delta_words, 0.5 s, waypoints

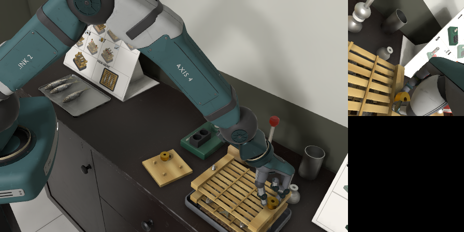R 232 636 532, -1 97 -26, 96 9 28, 10, tips 17 29 124, 15 63 125, 6 45 62. Base. Camera 1597, 0 60 80, 100 -1 0

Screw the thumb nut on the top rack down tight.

R down 2 near 4 tipaway 3 cw 6 tipleft 1 close 10t504531488i505473488m500500500 B500500500
